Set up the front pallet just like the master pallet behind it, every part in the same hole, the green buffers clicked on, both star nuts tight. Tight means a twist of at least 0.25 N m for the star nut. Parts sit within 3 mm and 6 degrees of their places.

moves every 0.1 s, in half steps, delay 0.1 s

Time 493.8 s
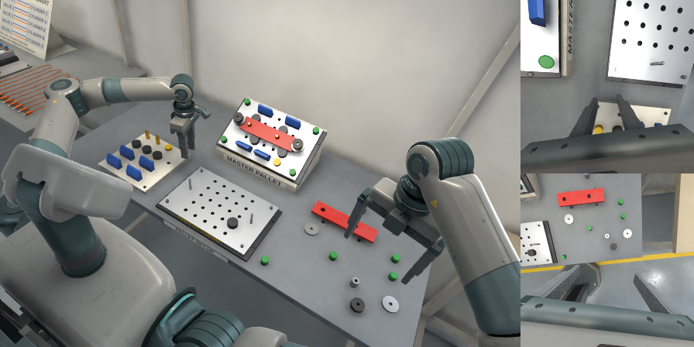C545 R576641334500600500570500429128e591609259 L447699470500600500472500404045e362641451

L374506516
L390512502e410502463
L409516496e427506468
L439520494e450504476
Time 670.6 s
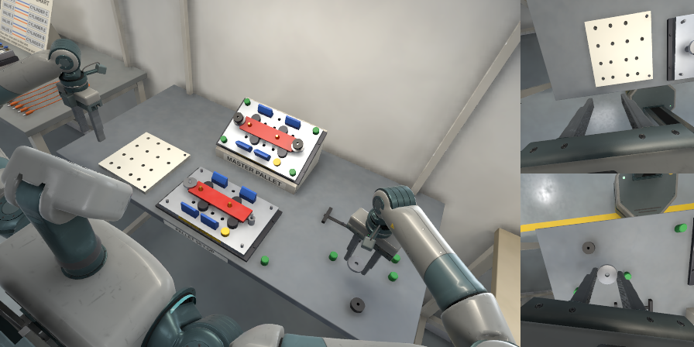C545 R581691361500600500430500572046e598620278 L380672451500600500586500449066e310640417

R372494571e490456611
R372498571e482454619
R370498572
R370498572
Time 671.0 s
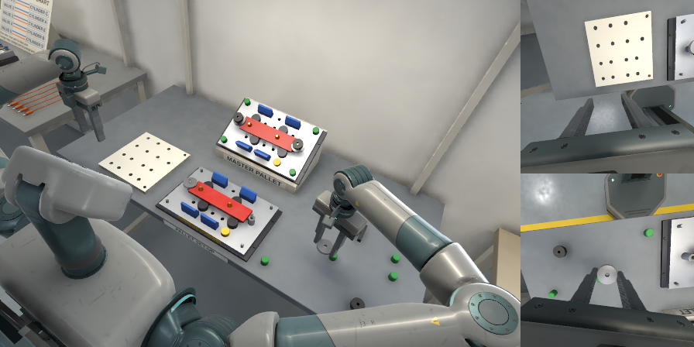C545 R561691373500600500430501572046e596613296 L380672451500600500586500449066e310640417

R370498572
R372498571
R372498571e446466632
R374498570e438466629
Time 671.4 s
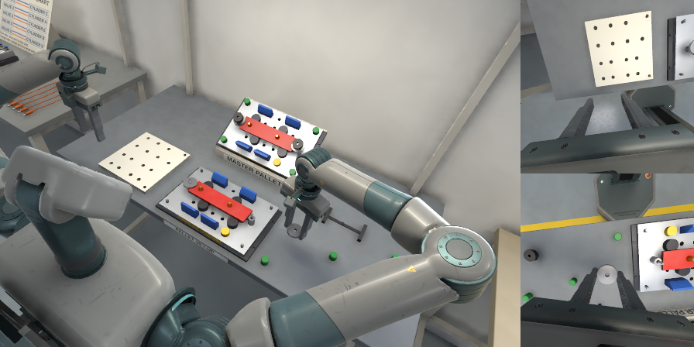C545 R540691385500600500430500572046e589607318 L380672451500600500586500449066e310640417

R377498569
R384500564
R402504556
R419508544
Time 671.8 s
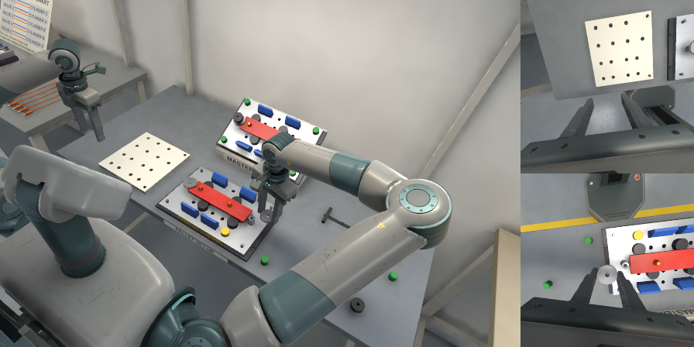C545 R521691396500600500430500572046e579603337 L379672451500600500586500449066e310640417

R447514528
R469518514
R488514503
R497508499
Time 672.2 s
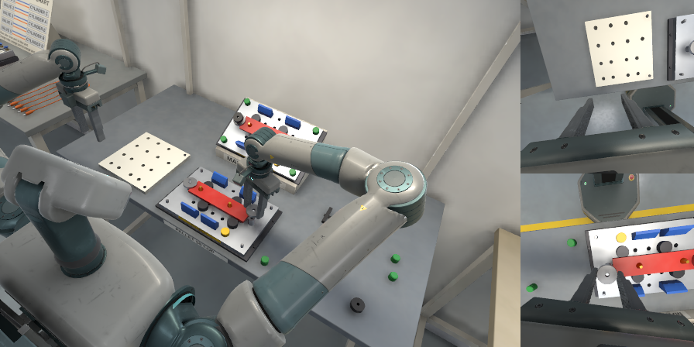C545 R514693400500600500430500572046e575603343 L379672451500600500586500449066e310640417

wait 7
R501498497
hold
hold
hold
R499500498
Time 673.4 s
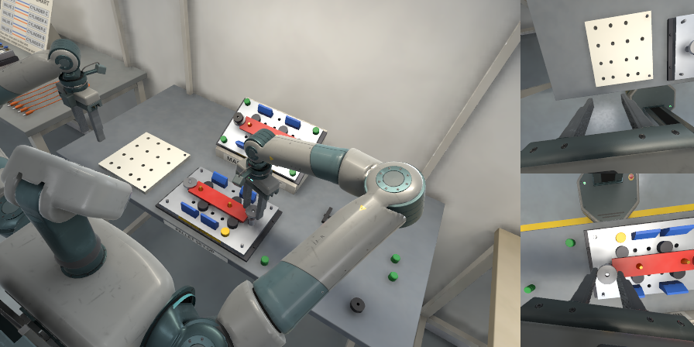C545 R514694400500600500430500572046e574604344 L379672451500600500586500449066e310640417

R499504498
R499508498
R501510497
R501510497
R501510497
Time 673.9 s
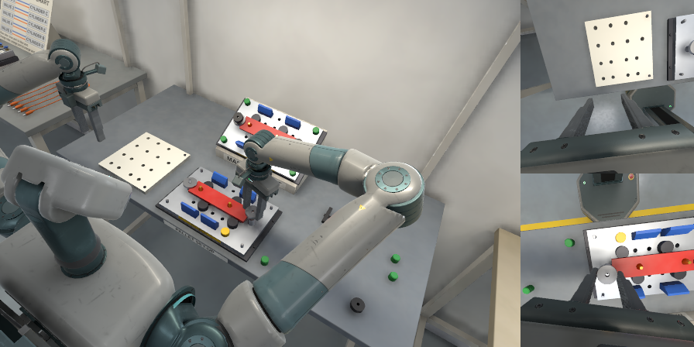C545 R514695400500600500430500572046e574605345 L379672451500600500586500449066e310640417

R501510497
R501512497
R501512497
R501512497
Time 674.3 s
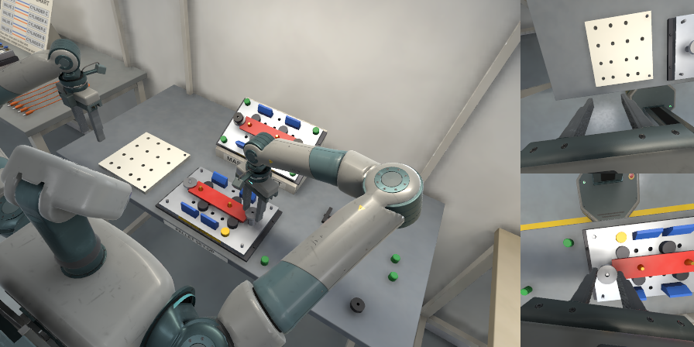C545 R514698400500600500430500572046e575606345 L379672451500600500586500449066e310640417

R501512497
R501512497
R501512497
R501510497
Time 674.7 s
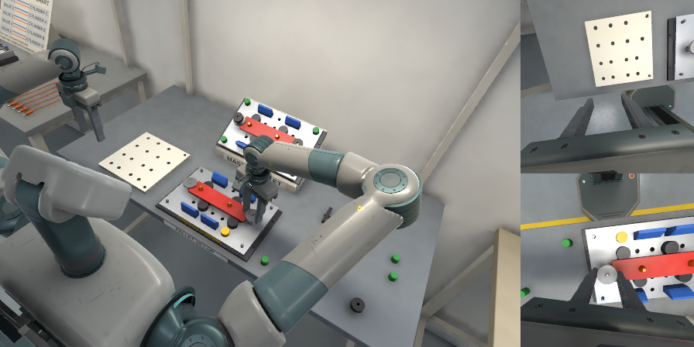C545 R514700400500600500430500572046e575607346 L379672451500600500586500449066e310640417

R501510497
R501508497e494500507
hold
R501502497
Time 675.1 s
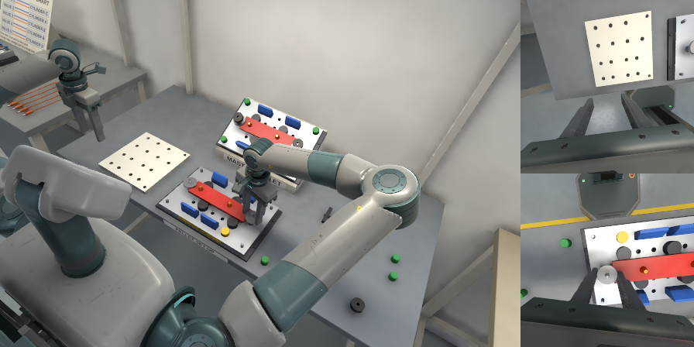C545 R514702400500600500430500572046e575607346 L380672451500600500586500449066e310640417

hold
hold
R501500497500500500510
R501498497
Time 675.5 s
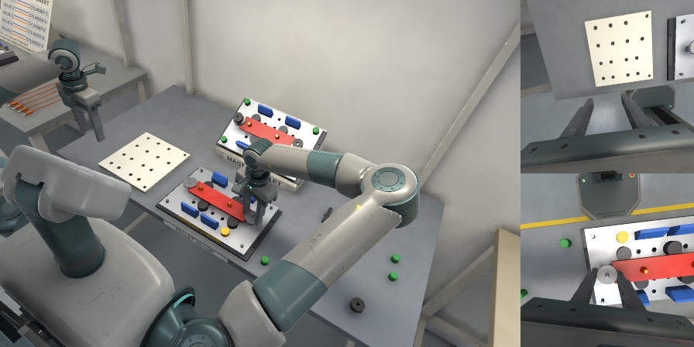C545 R514702400500600500430500572046e574607346 L379672451500600500586500449066e310640417

R501496497
hold
hold
hold
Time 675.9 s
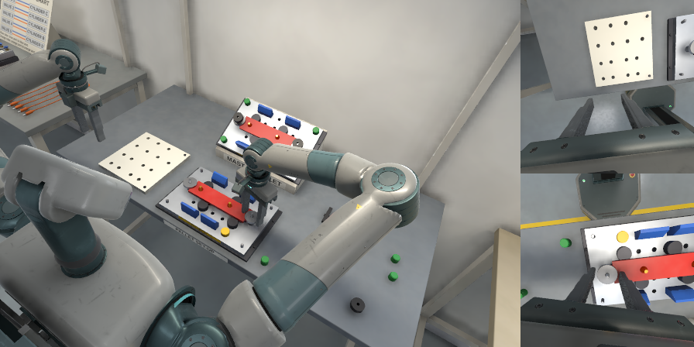C545 R514702400500600500430500572056e574607346 L380672451500600500586500449066e310640417

hold
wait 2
R501480497
R504462498
R514450503
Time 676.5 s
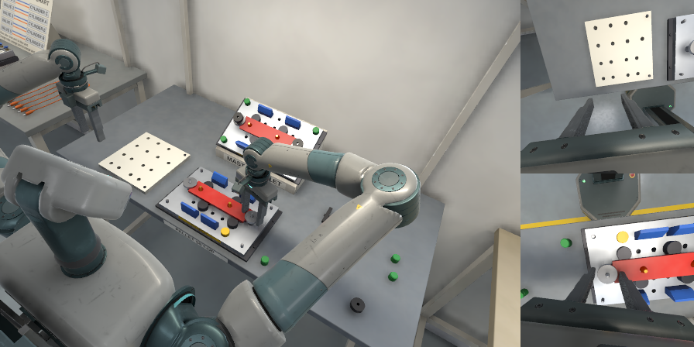C545 R514699400500600500430500572056e574606346 L380672451500600500586500449066e310640417

R530454509
R560468522
R589480533
R611490539
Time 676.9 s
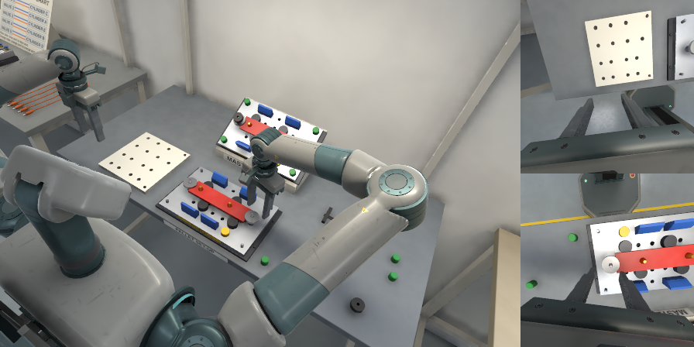C545 R521693403500600500430500572056e577605341 L379672451500600500586500449066e310640417

R619496538500500500484
R611498519
R594500496e528514459
R559498459
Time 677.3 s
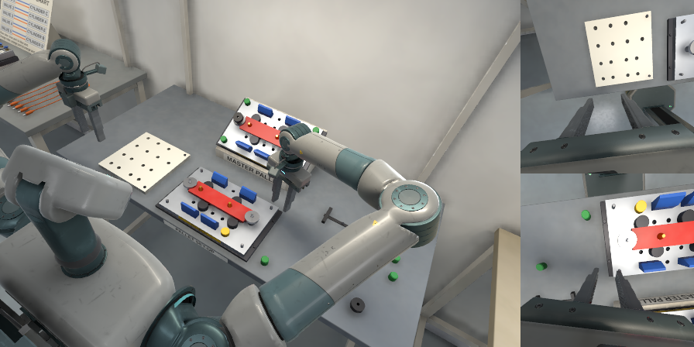C545 R539693408499600500430500572040e582609336 L380672451500600500586500449066e310640417

R522498425
R484500398
R457502381
R439508376e516486447
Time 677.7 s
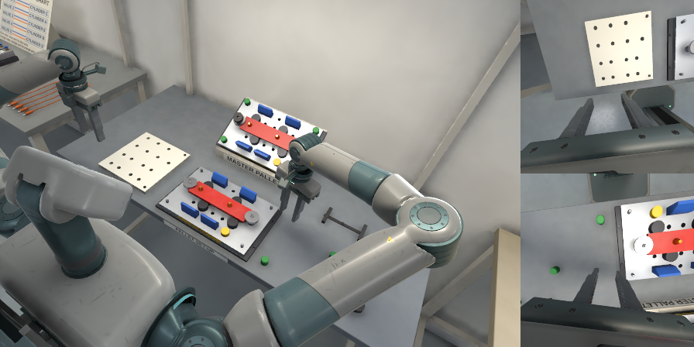C545 R541693397500600500430500572040e586609327 L379672451500600500586500449066e310640417

R433516376
R435530385
R440542397
R455554421
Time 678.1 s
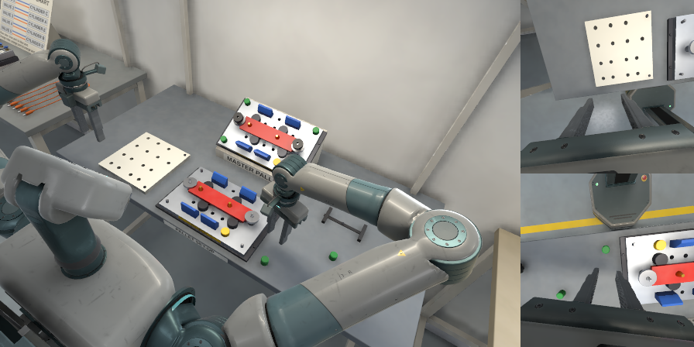C545 R531696378500600501430500572040e589607319 L379672451500600500586500449066e310640417

R469558444
R482552469e505522515
R491540484
R497524493
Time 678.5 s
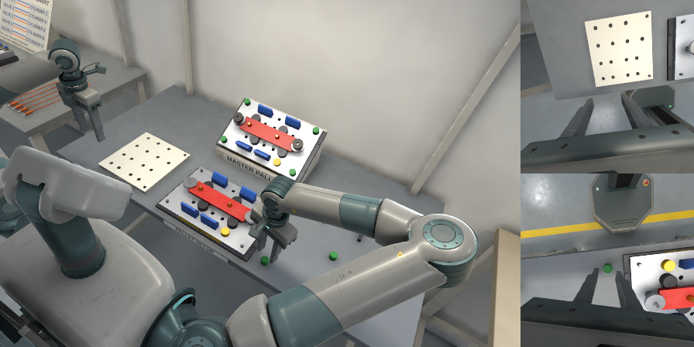C545 R526706369500600500430500572040e590611321 L380672451500600500586500449066e310640417

hold
hold
hold
R499514498
R497526499
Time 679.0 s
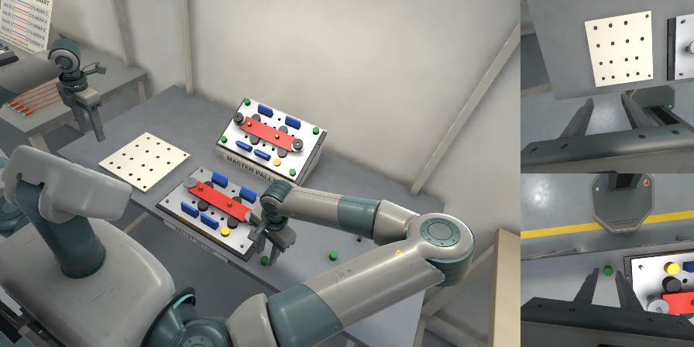C545 R525708369500600500430500572040e590612321 L380672451500600500586500449066e310640417

R497534499
R499530498
hold
R501508497
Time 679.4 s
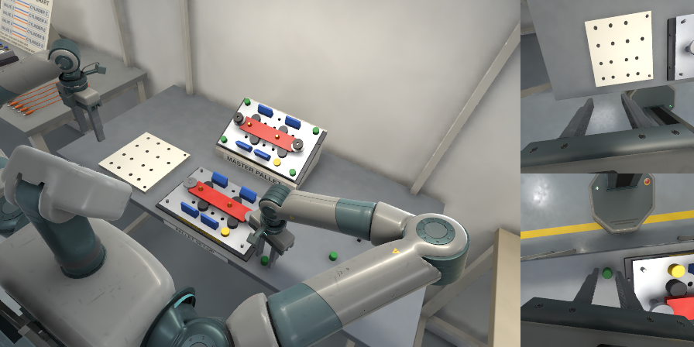C545 R525713369500600500430500572040e590615323 L380672451500600500586500449066e310640417

hold
R501500497500500500460
hold
hold
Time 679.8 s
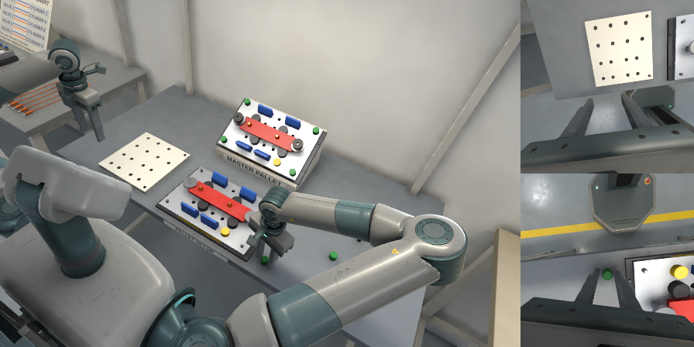C545 R525713369500600500430500572023e590616323 L379672451500600500586500449066e310640417

hold
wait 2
R499480498
R496458500
R483428507e483450496
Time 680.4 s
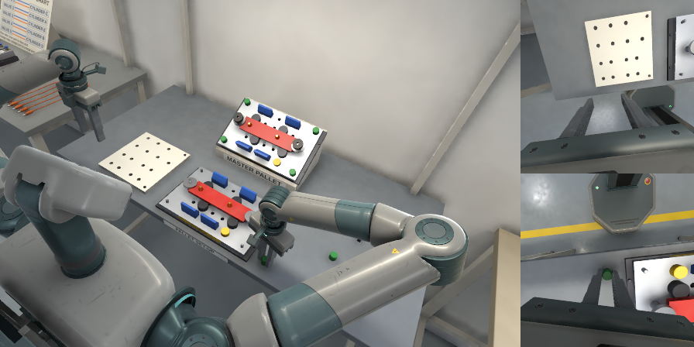C545 R525712369500600500430500572022e590615323 L380672451500600500586500449066e310640417

R468410516e472436510
R442406532e454430540
R419418544500500500500e438432568
R398438557
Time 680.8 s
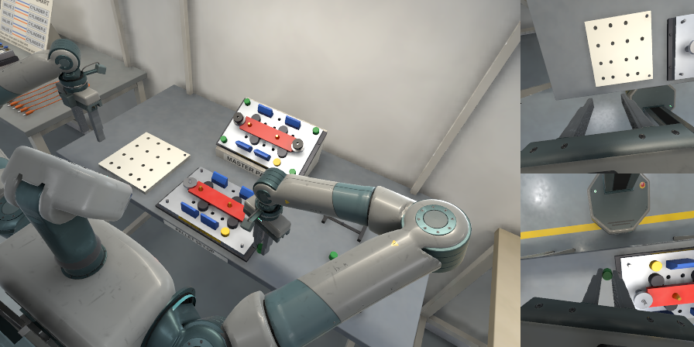C545 R519698372500600500430500572022e586606324 L380672451500600500586500449066e310640417

R387458562
R382474564
R380486565
R378494566
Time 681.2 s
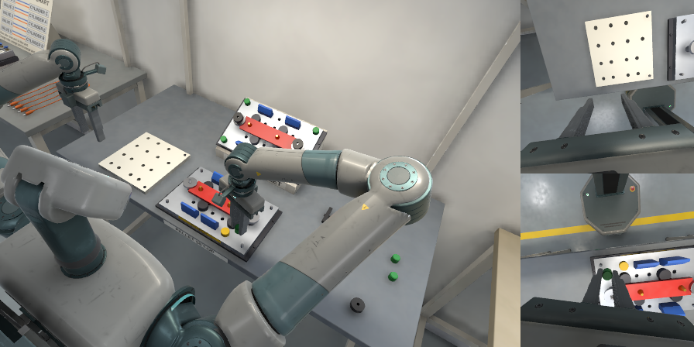C545 R501692383500600500430501572022e573598341 L379672451500600500586500449066e310640417

R378498566e394490603
R378498566
R378498566
R378498566
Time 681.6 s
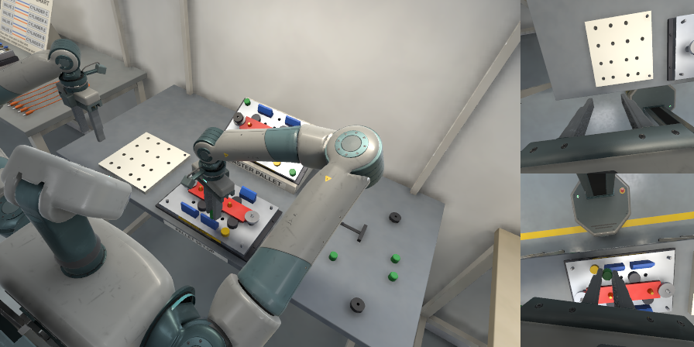C545 R479691396500600499430501572022e551595362 L379672451500600500586500449066e310640417

R378498566
R381500567
R380502565
R387512562
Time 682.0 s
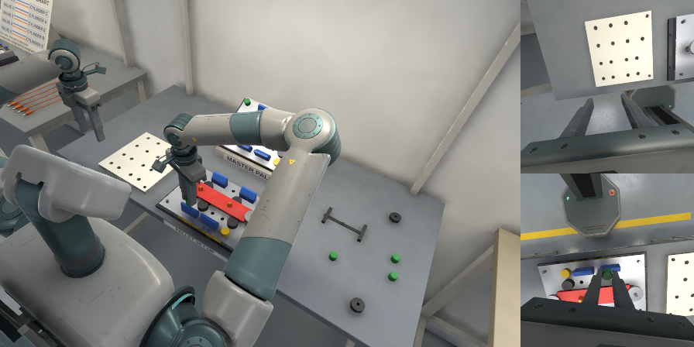C545 R459691407500600499430501572022e533598374 L379672451500600500586500449066e310640417

R398522555
R422536542
R447546528
R471544515
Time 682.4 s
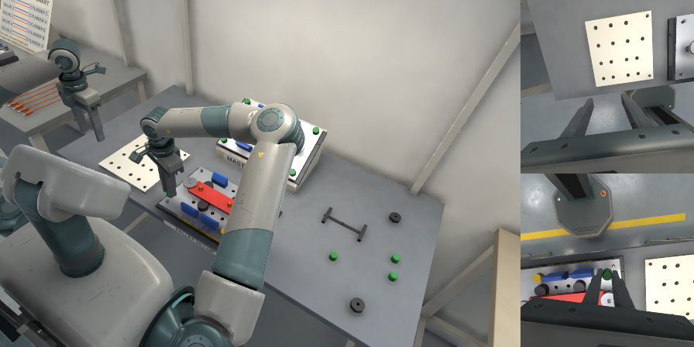C545 R446695414500600499430501572022e521601380 L379672451500600500586500449066e310640417

R489536505
R498522501
hold
hold
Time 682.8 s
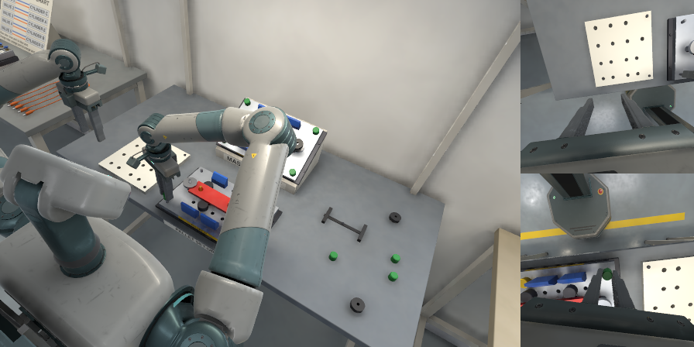C545 R443701416500600500430500572022e517606383 L380672451500600500586500449066e310640417

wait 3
R498500496
R497504497
R497508497
R499510498
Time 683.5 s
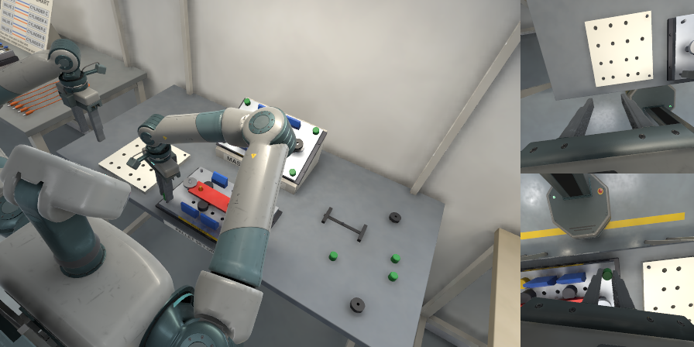C545 R443702416500600500430500572022e516606383 L379672451500600500586500449066e310640417

R501512497
R501512497
R500512496
R500512496
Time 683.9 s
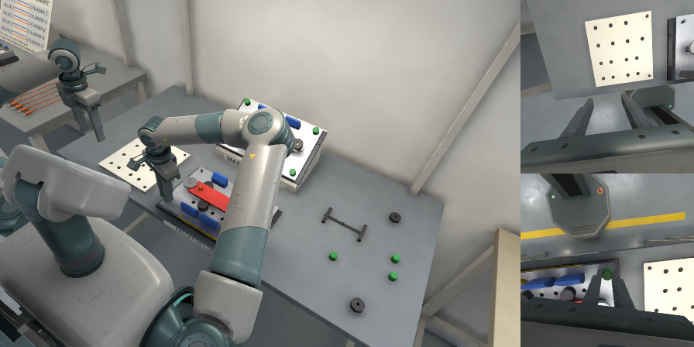C545 R443704416500600500430500572022e516607384 L379672451500600500586500449066e310640417

R501512497
R501512497
R501512497
R501512497
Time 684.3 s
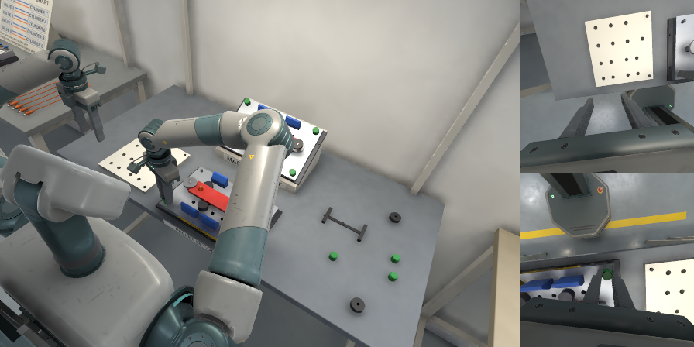C545 R443706416500600500430500572022e516608385 L379672451500600500586500449066e310640417

R501514497
R501518497
R501522497
R502498499
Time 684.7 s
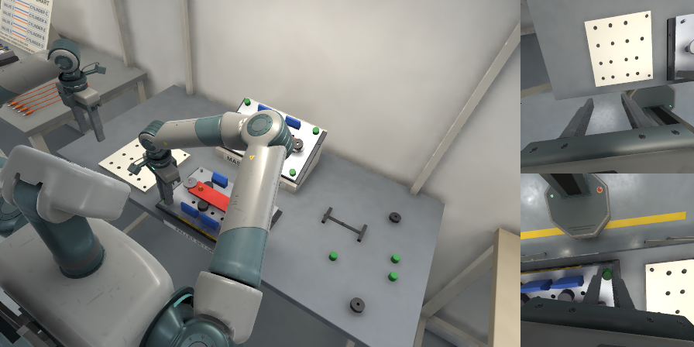C545 R443707416500600500430500572022e516609385 L379672451500600500586500449066e310640417

hold
hold
hold
hold
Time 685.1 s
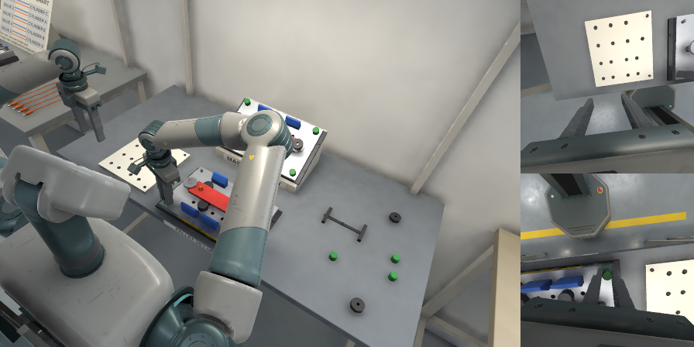C545 R443707416500600500430500572022e516609385 L379672451500600500586500449066e310640417

hold
R501498497500500500510
hold
R501498497
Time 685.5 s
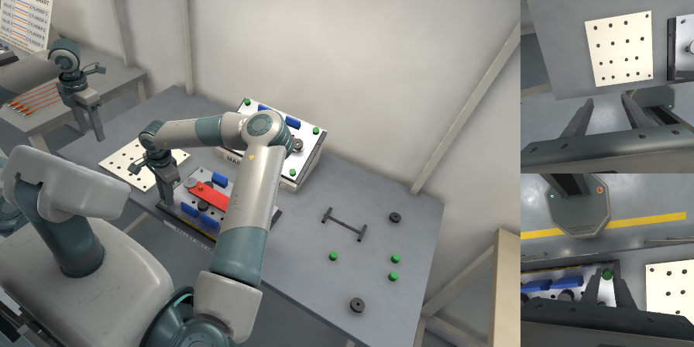C545 R443707416500600500430500572032e516609385 L379672451500600500586500449066e310640417

hold
hold
R501478497
R506458498
R523436499500494500500
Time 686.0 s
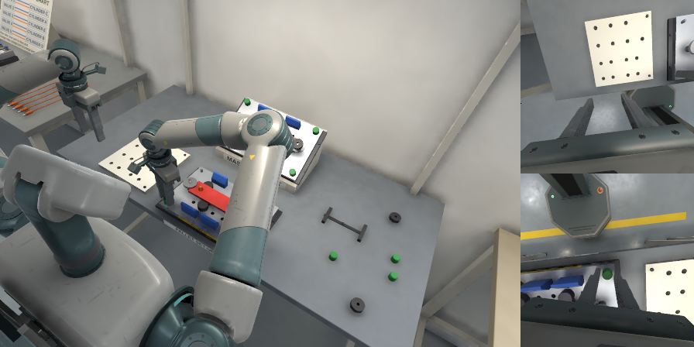C545 R443704416500600500430500572032e517607384 L379672451500600500586500449066e310640417

R549430498500486500500
R584440498500478500500
R613458499500468500507
R632478497500462500500
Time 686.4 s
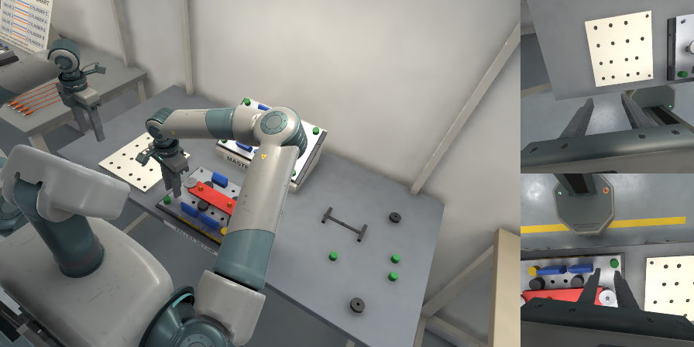C545 R454695416500600500423500564039e527603379 L379672451500600500586500449066e310640417

R641490498500456500500
R643496497499452498500
R643498497499448498500
R643500499499444498500
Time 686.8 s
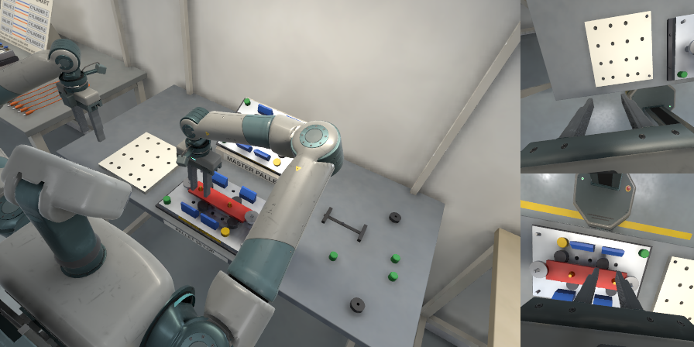C545 R477694416500600500409500542039e547606371 L380672451500600500586500449066e310640417

R643498499500440500500
R643498499500438500500
R643498497502436499500e588530438
R643498497501436497500e579528437
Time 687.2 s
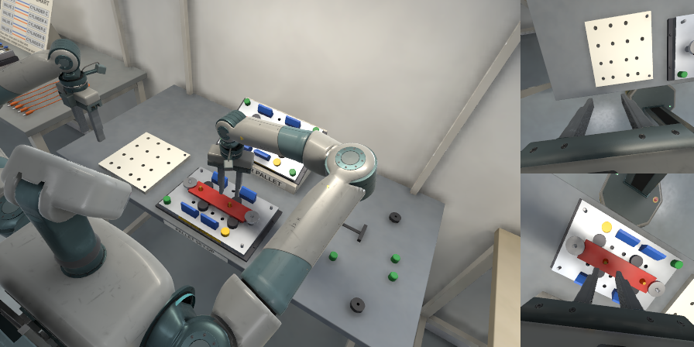C545 R500694417499600500400499509039e564612361 L380672451500600500586500449066e310640417

R643500497501434497500e573530438
R643500497499434498500e569532437
R643500497500432500500e564534437
R641498489500432500500e562530432
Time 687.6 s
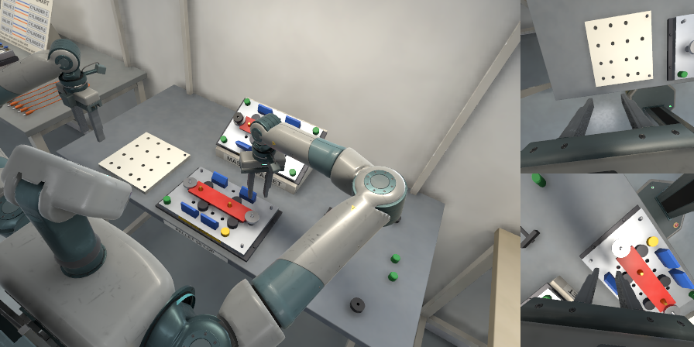C545 R520694417500600500403500477039e573615353 L379672451500600500586500449066e310640417

R642500480502432499500e558528429
R637498464501434497500
R633498451501436497500
R627498436499438498500
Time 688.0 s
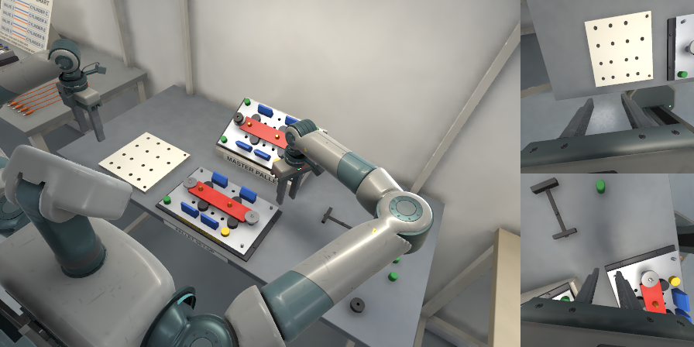C545 R543694413499600500418500442039e583620340 L380672451500600500586500449066e310640417

R619498422500440500500
R609500409500444500500
R599500396500446500500e546518384
R589504389499450498500e540516380
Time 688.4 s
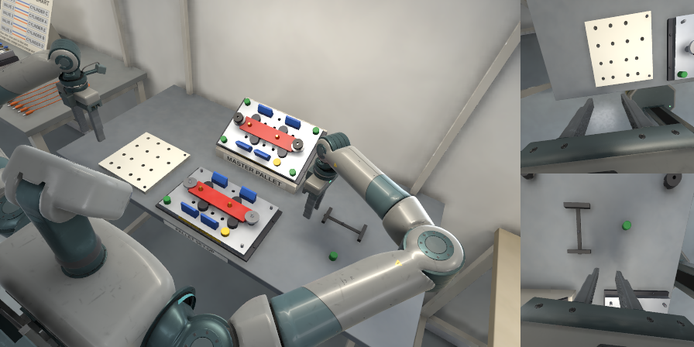C545 R564694399499600501445500416039e595625319 L380672451500600500586500449066e310640417

R581508384499454498500e533520381
R568526392499462498500e526528390
R558542407500470500500
R540558432498478501500
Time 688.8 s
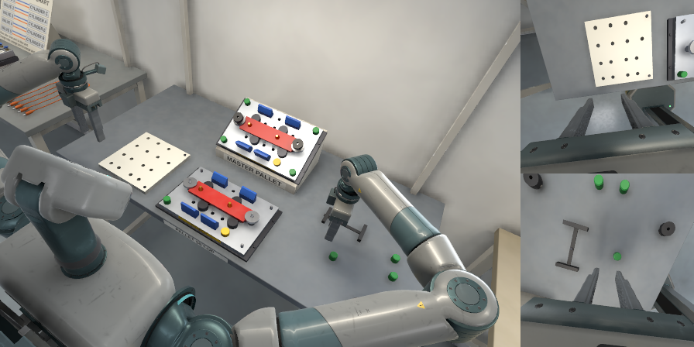C545 R575696384500600501464501407039e599627303 L380672451500600500586500449066e310640417

R527562456498486501500
R512554477
R504540489499496498500
R502522495
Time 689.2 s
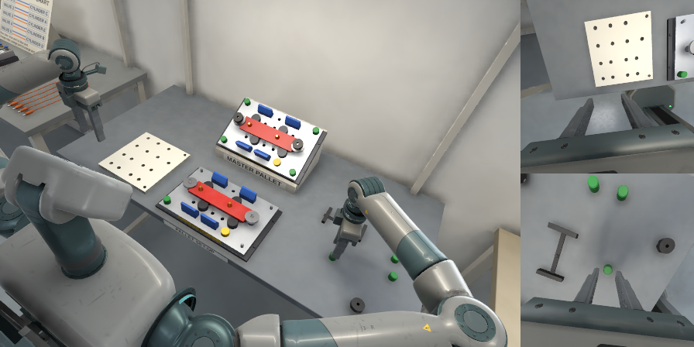C545 R579706377499600500472500404039e601633294 L380672451500600500586500449066e310640417

R500510496
hold
hold
hold
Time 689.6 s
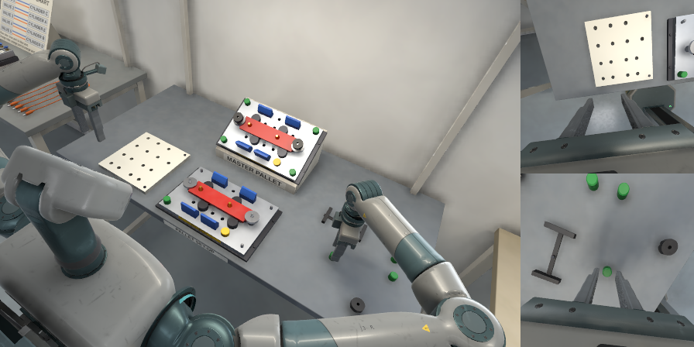C545 R579708376500600500472500404039e601634294 L380672451500600500586500449066e310640417

R499512498
R499526498501500502500
R499534498
R499528498
R499518498
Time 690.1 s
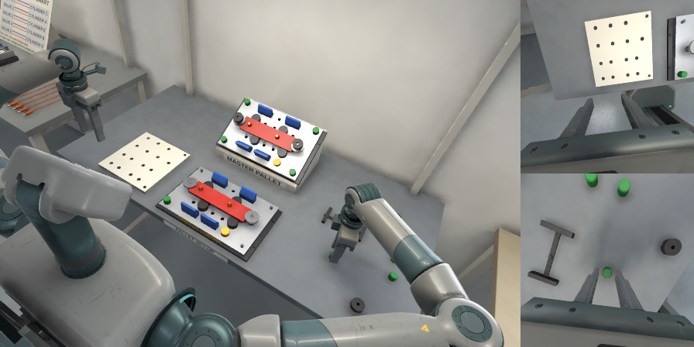C545 R579712376499600500472500404039e601636294 L380672451500600500586500449066e310640417

hold
hold
R499498498500500500461
hold
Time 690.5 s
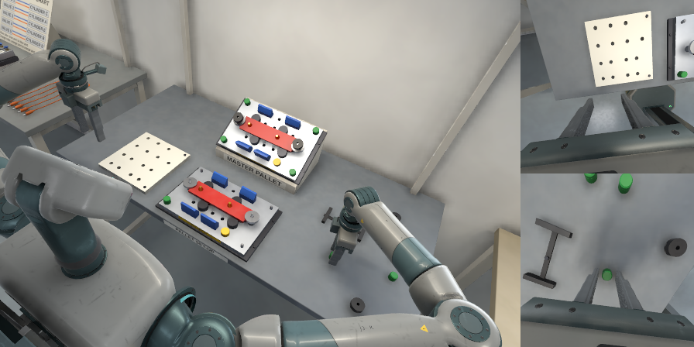C545 R579714376499600500472500404039e601637294 L380672451500600500586500449066e310640417

hold
hold
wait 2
R499478498
R496456502500498500500
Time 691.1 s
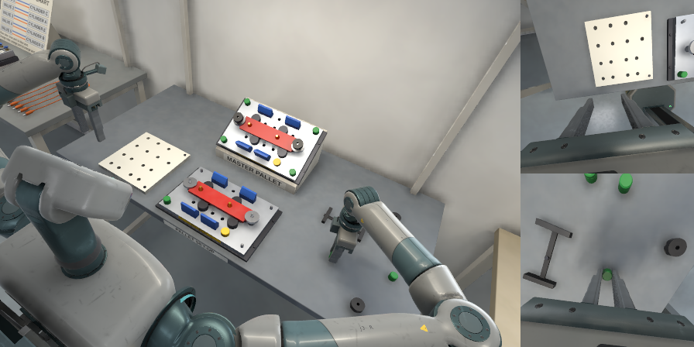C545 R579713376499600500472500404022e601637294 L380672451500600500586500449066e310640417

R482424510502492499500e494462516
R464406522500486500500
R435404541500480500500
R412418558500472500500
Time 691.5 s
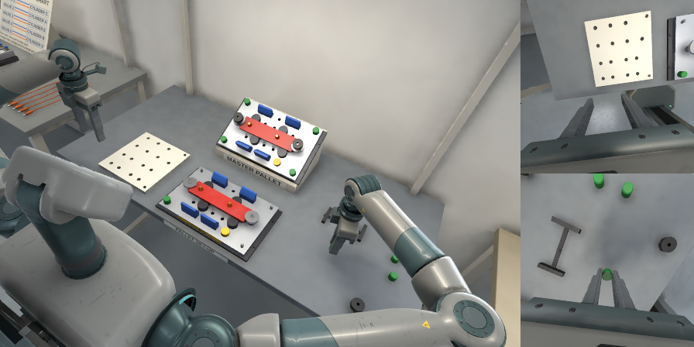C545 R576702379500600501477501403022e600632296 L380672451500600500586500449066e310640417

R396442571500466500500
R385462576500460500500e467466619
R380478580500456500500e462474623
R378488581500452500500e455478627
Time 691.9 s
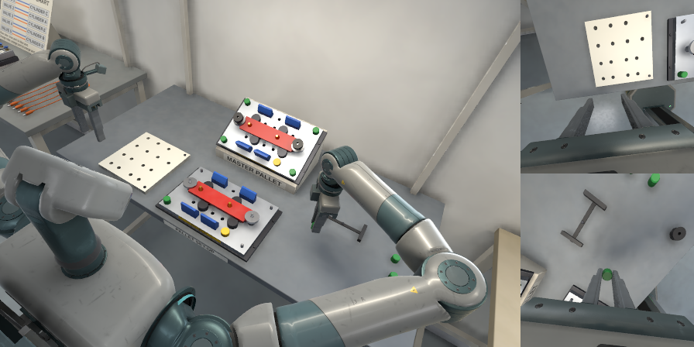C545 R557692392500600500499500400022e595624316 L380672451500600500586500449066e310640417

R378494581501450502500e449486624
R378498581501446502500
R378498579501444502500
R378498579503444501500
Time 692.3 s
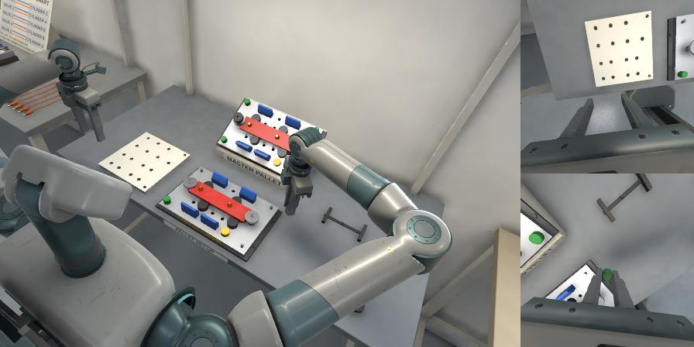C545 R539692404500600499525499403022e589622331 L379672451500600500586500449066e310640417

R380498580503444501500
R378498581503442501500e416500613
R380498580502442499500
R378498581502442499500
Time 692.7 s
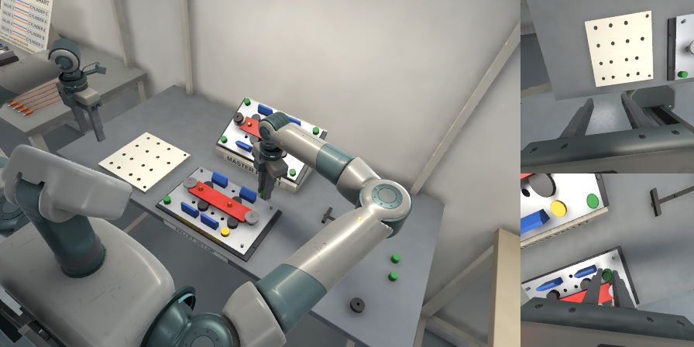C545 R517692419500600499558500418022e573622355 L380672451500600500586500449066e310640417

R378498581502444499500
R378498579503446501500
R379498579503448501500
R379498579503452501500
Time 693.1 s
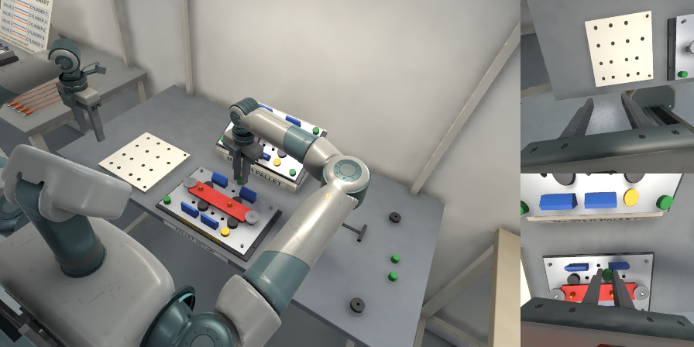C545 R500691431500600499578499437022e561623368 L379672451500600500586500449066e310640417

R380498580503454501500
R380500580503458501500
R387508575502464499500
R397520569502470499500
